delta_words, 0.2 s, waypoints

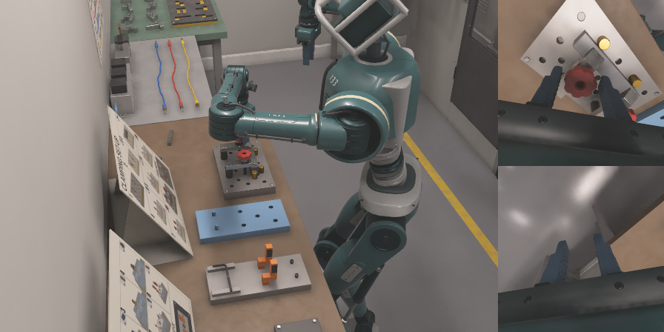R 173 881 1853, 0 100 0, -41 0 -91, 35. L -64 1002 1570, 0 100 0, 69 0 -73, 51. Base. Camera 1108, -2 58 81, 100 3 0

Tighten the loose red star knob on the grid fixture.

R left 1 tipaway 0 L right 1 ccw 4 close 21 B500500500
